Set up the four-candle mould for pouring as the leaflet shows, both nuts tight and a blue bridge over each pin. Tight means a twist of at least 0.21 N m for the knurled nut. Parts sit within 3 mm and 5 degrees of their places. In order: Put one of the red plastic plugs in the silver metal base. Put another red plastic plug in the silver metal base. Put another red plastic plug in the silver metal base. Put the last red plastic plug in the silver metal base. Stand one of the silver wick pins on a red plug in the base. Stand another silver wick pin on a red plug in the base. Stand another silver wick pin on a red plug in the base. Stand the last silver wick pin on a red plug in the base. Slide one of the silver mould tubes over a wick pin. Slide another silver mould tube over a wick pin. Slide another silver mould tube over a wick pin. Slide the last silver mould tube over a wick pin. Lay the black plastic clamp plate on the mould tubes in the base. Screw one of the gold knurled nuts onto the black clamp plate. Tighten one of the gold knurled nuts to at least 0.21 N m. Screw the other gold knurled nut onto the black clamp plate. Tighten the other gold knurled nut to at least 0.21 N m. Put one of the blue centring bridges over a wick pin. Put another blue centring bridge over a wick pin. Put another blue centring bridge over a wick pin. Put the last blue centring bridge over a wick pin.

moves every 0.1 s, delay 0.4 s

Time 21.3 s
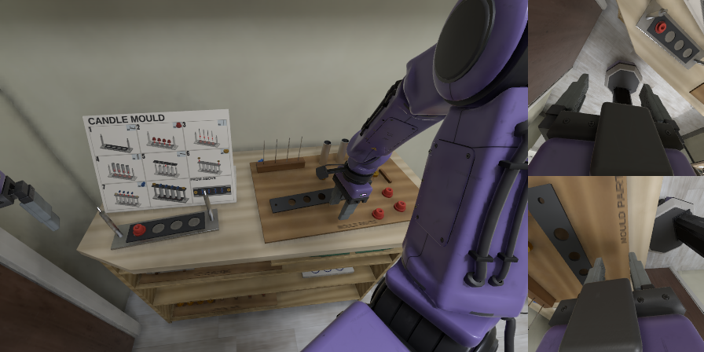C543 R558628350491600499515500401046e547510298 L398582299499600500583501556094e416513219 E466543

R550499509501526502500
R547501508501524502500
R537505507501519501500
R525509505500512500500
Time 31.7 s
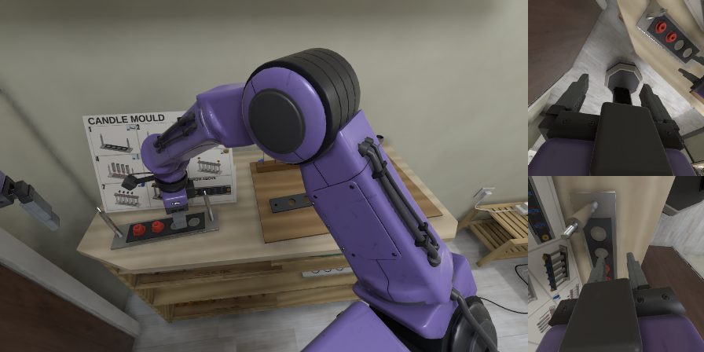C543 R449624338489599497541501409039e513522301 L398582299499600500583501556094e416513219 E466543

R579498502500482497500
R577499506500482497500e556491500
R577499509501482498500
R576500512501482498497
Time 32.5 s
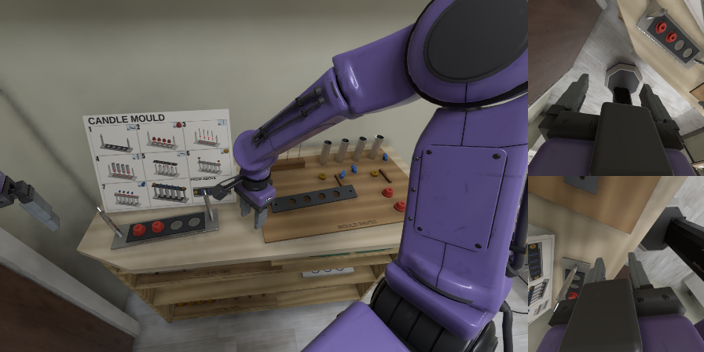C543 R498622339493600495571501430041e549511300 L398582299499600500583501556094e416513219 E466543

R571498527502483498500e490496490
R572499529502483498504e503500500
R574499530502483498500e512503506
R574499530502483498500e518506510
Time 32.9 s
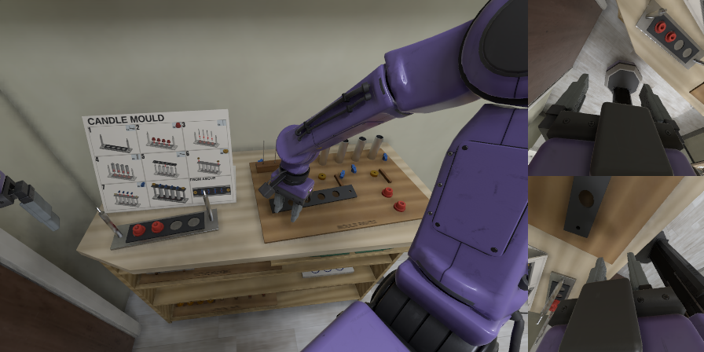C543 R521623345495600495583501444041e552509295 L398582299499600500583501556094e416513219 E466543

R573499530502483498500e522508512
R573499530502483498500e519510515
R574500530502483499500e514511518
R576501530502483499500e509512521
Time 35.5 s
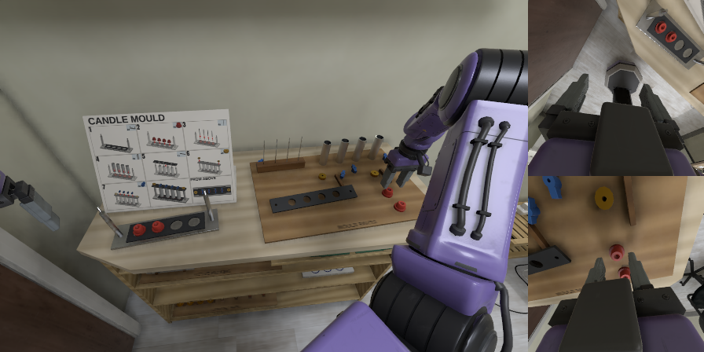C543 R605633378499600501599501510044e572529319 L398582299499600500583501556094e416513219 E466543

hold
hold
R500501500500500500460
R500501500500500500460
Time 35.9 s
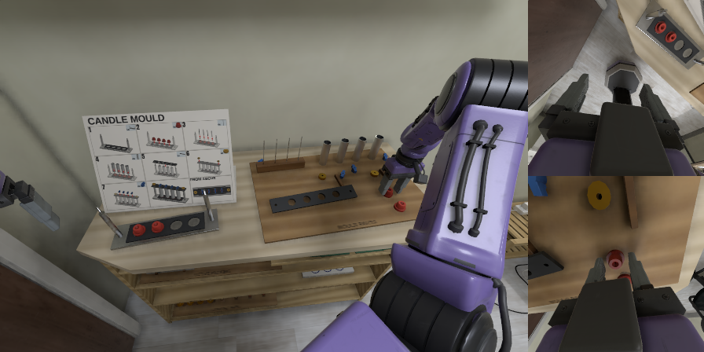C543 R606639378499600501599501510044e573532320 L398582299499600500583501556094e416513219 E466543

R500500500500500500460
R500500500500500500490
R500500500500500500490
R500500500500500500490
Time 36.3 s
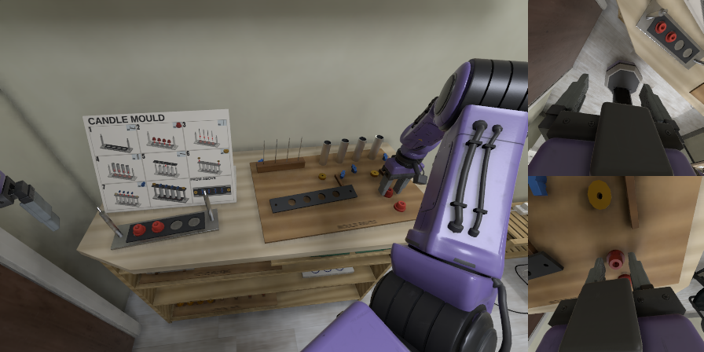C543 R606639378499600501599501510029e573532321 L398582299499600500583501556094e416513219 E466543

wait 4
R500487500
R497475498500498500500
R483464493500493500500
R466463486501486500500e475468477
R449472480501481500500e466467476
R439483477501477501500e461470478
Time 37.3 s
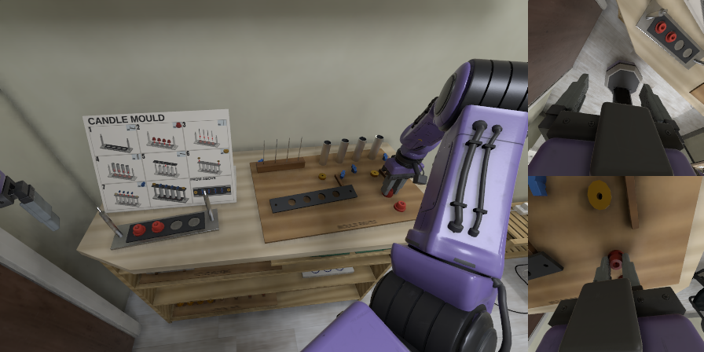C543 R606638378499600501599501510024e572530319 L398582299499600500583501556094e416513219 E466543

R433493475501475501500e461475479
R432498475502474501500e466478477
R431501473502474502500e472480475
R431501471502474502500e478482474
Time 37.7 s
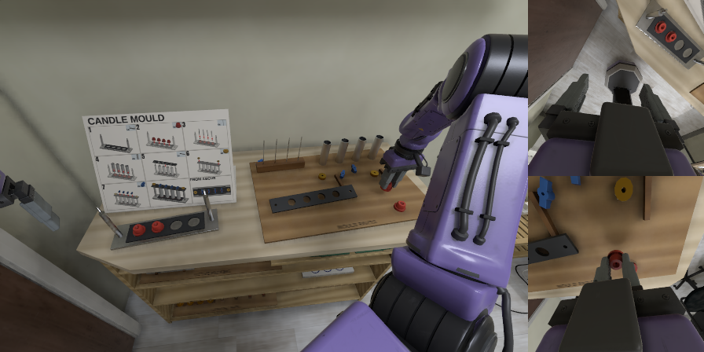C543 R595627374499600503597500525024e563520312 L398582299499600500583501556094e416513219 E466543

R431501470501473502500e482484473
R432501470501473502500
R432500470501473502500
R432498471501473502500
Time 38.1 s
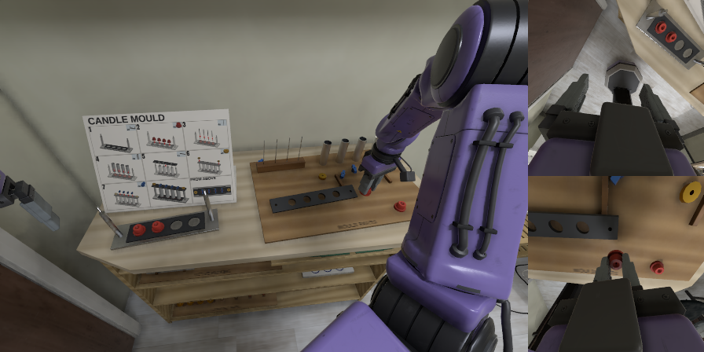C543 R574626366498600504587500550024e553513305 L398582299499600499583501556094e416513219 E466543

R431498471501474502500
R430499473501474503500
R430499473501474503500
R431499474501473503500
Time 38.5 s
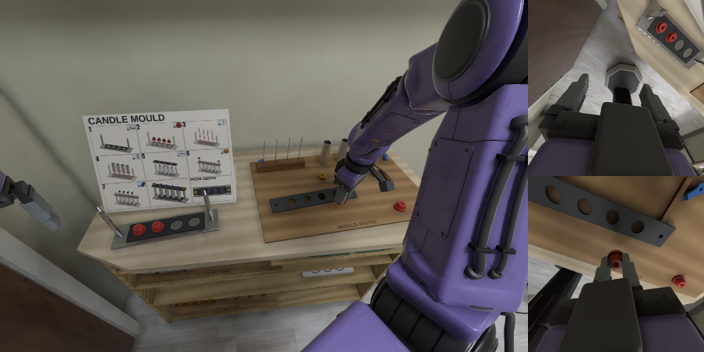C543 R553626357495600505569500573024e548509297 L398582299499600499583501556094e416513219 E466543

R430499474500473503500
R429498475500473503500
R428498478500474503500e484501500
R428498481500474503500
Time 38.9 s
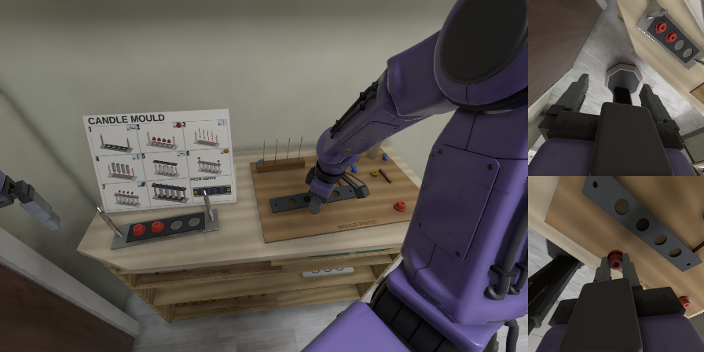C543 R531626348492600504546500589024e544507291 L398582299499600500583501556094e416513219 E466543

R428499485500474503500
R428499489500473504500
R427499494499473504500
R425498497499473504500
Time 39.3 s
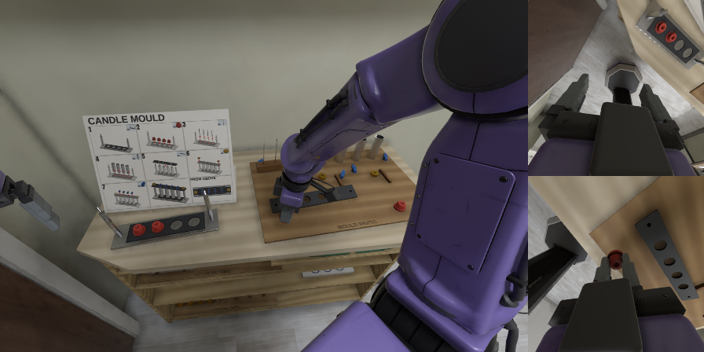C543 R509625341489599502518500598024e539508290 L398582299499600500583501556094e416513219 E466543

R424497501499474504500
R423496504499474503500
R422495507499474503500
R422495511499474503500
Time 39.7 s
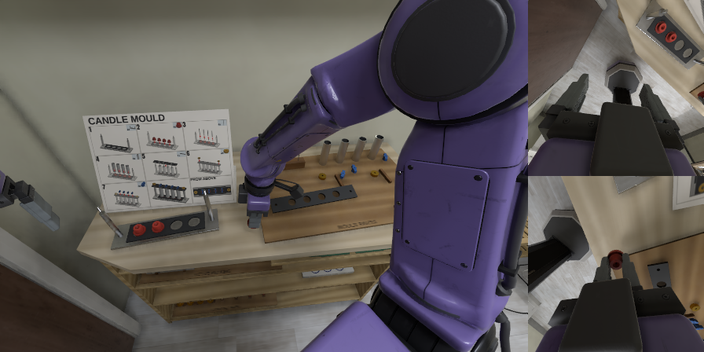C543 R487625338487599498490501599024e532511296 L398582299499600500583501556094e416513219 E466543

R424496514499474504500
R427500516499475504500
R434511516499478503500
R443523513499481503500
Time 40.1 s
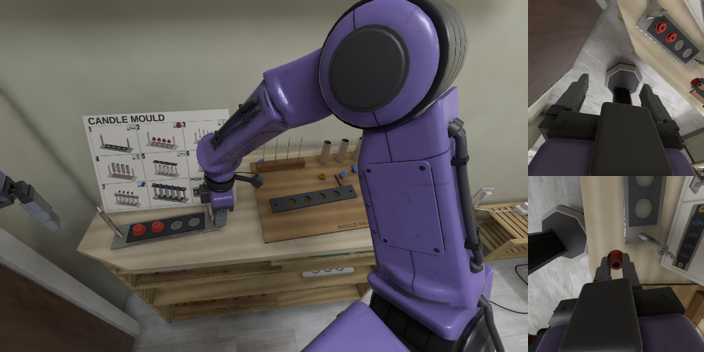C543 R464624339486599493462501592024e522518304 L398582299499600500583501556094e416513219 E466543

R461530509500487502500
R478530506500493502500
R491522503
hold
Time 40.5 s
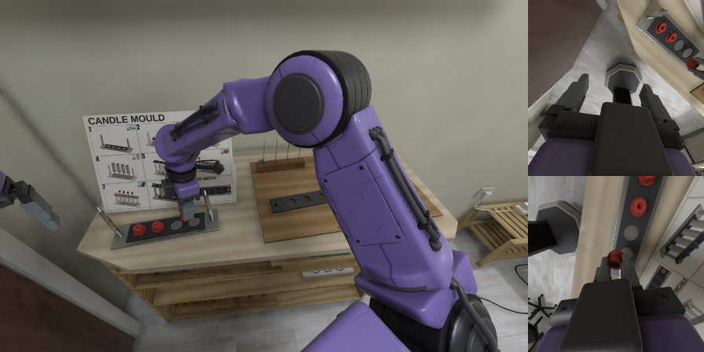C543 R442625343486598487439501579024e510532312 L398582299499600500583501556094e416513219 E466543

hold
hold
hold
hold
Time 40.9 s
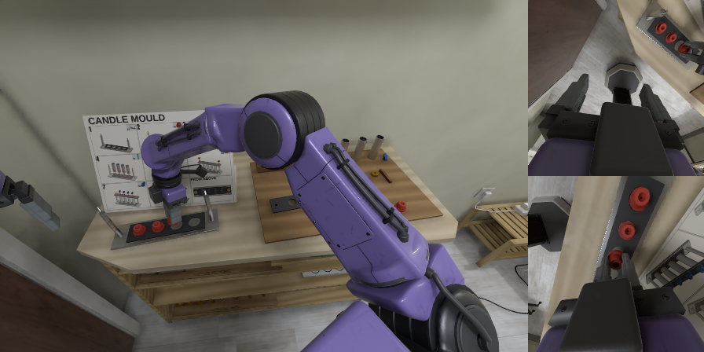C543 R434634345486598486432501574024e506540315 L398582299499600500583501556094e416513219 E466543

hold
R499504501
R498509502
R498512502
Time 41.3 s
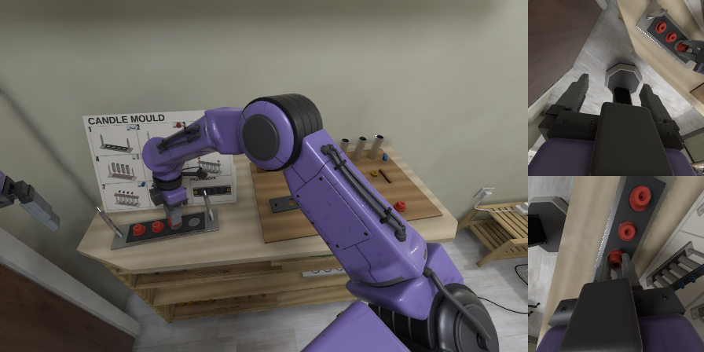C543 R434634345485598486432500574024e506540315 L398582299499600500583501556094e416513219 E466543

R499512502
hold
R500504501
R502502502
R504502503501500499500
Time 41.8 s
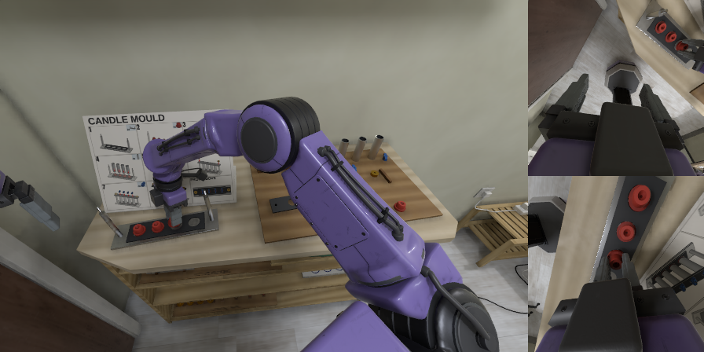C543 R433637346486598486432501574024e505543316 L398582299499600500583501556094e416513219 E466543

R503503503504500495500
R501504502508500491500
R499504501511500489500
R498504500511500489500
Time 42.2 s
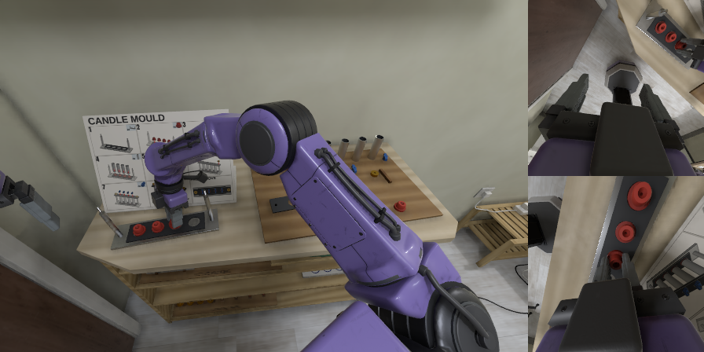C543 R433638346485598486432500574024e505543316 L398582299499600500583501556094e416513219 E466543

R499504500508500492500
R499503501
hold
hold
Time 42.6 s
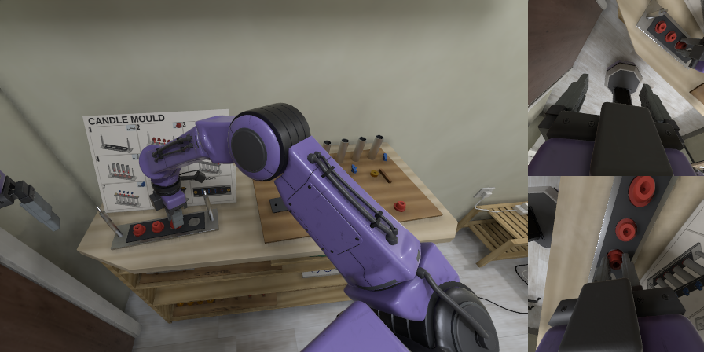C543 R434639347494600494432501574024e499544312 L398582299499600500583501556094e416513219 E466543

hold
R500500501
hold
hold
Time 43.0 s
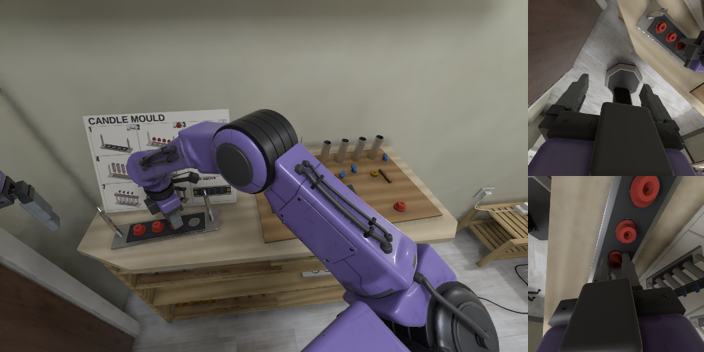C543 R434640346499600499432501574024e497544309 L398582299499600500583501556094e416513219 E466543

hold
R500500500
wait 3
R500500500500500500515
hold
hold
R500493500
R500482501e508493504
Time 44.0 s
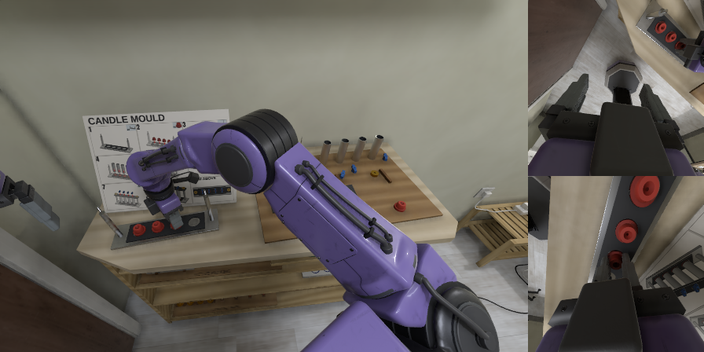C543 R434639346500600499432501574026e497544309 L398582299499600500583501556094e416513219 E466543

R501464501e513484502
R503448500500501500500
R510436500500503500500
R517431500500505500500
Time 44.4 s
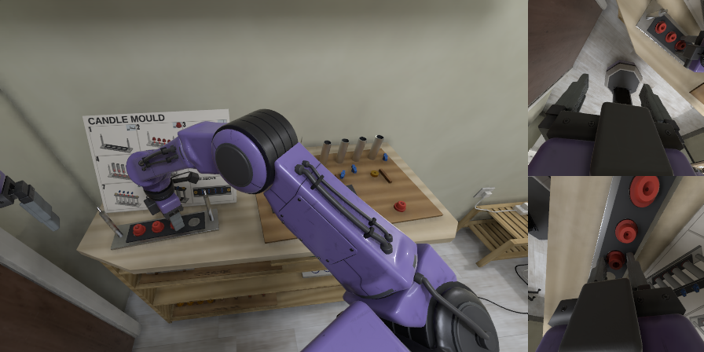C543 R434639346500600499432501574039e498543309 L398582299499600500583501556094e416513219 E466543

R530435501500509500500
R543445502500514500500
R556461504499518500500
R566478506499521499504
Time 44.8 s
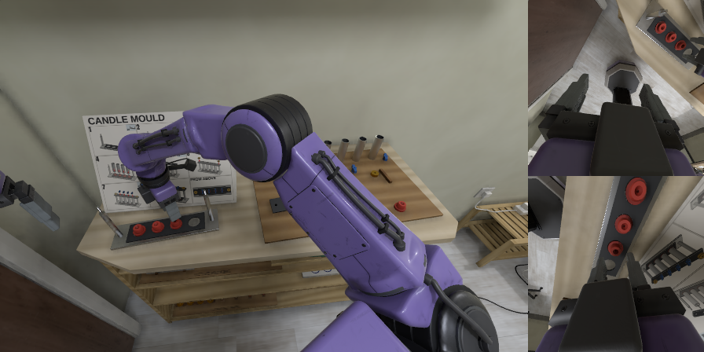C543 R435623346499600499434500575039e504534308 L398582299499600500583501556094e416513219 E466543

R572490507499523499500
R574497506499524499500
R575499506499524499497
R576500506499525500500
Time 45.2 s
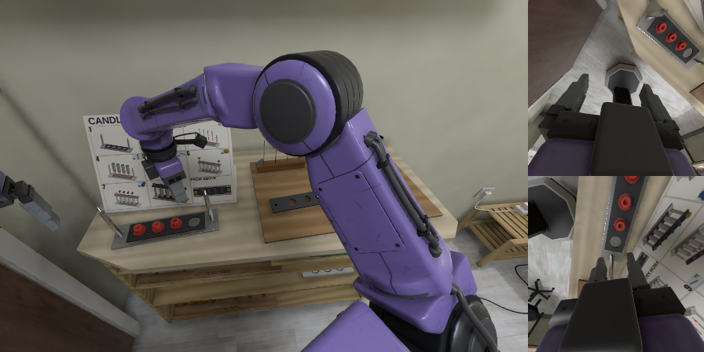C543 R448606348499600500445499584042e517521304 L398582299499600500583501556094e416513219 E466543

R576501507499525500500
R577502507500525499500
R577503507500524499500
R577503507500524499500
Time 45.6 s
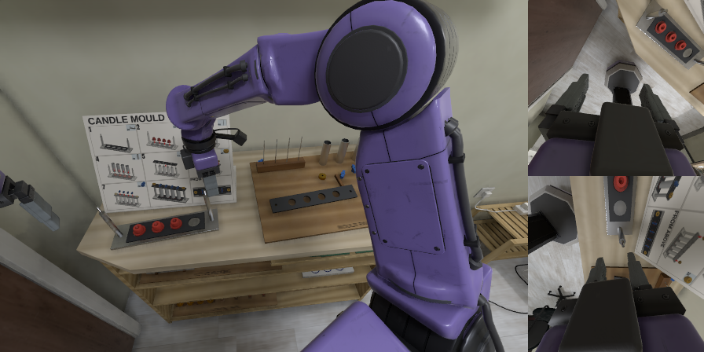C543 R471605350499600500468500595040e531513299 L398582299499600500583501556094e416513219 E466543

R577504506499524499505e505490473
R577504505499524499500e479492466
R577504505500524499497e470495469
R575503506501524500500e481497481
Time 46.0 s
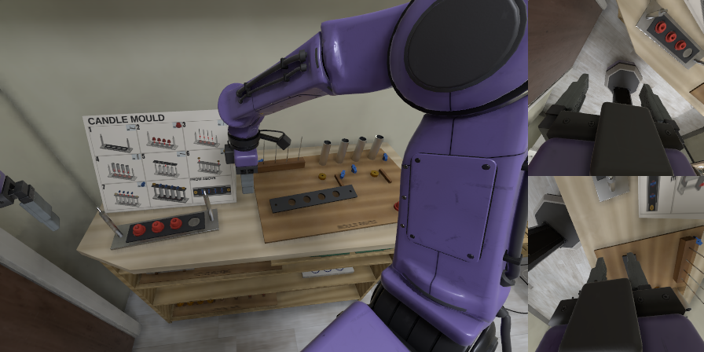C543 R495605352498600500494500600040e543509294 L398582299499600500583501556094e416513219 E466543

R576504507501524500500e489500494
R577506508500524500500e488503503
R578507508500524499500e482506511
R578508508500524499500e480510519
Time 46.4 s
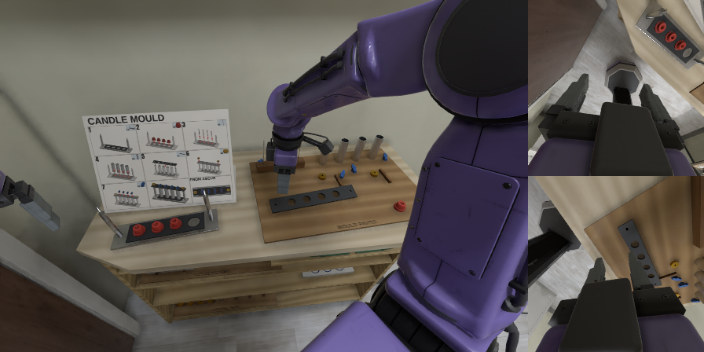C543 R518607354499600499520501598042e538506286 L398582299499600500583501556094e416513219 E466543

R577507507500525498500e485511525
R578508506500525498500e491513531
R579508505500524499504e503512534
R579509505501524499500
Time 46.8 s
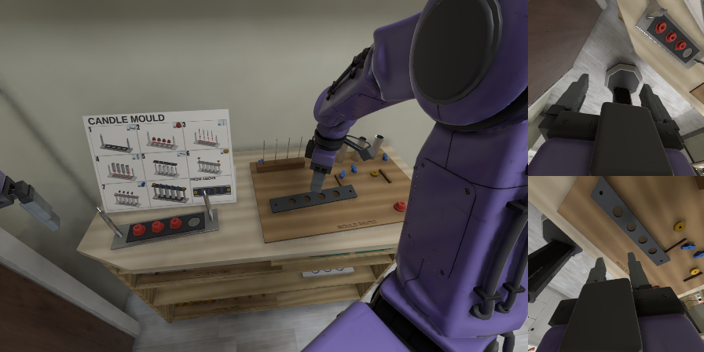C543 R542609357498600499544502590042e534508288 L398582299499600500583501556094e415513219 E466543

R578509506501524499500
R578509506501524498500
R578510507500524498500
R577513507500524499500e539519534
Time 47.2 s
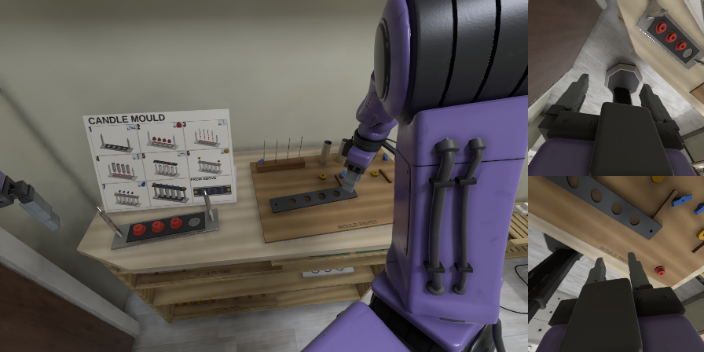C543 R566611359498600499566502575046e535511298 L398582299499600500583501556094e416513219 E466543

R571522507500522499503
R560534506500519499500
R545540504500514499495
R527539502500509499500
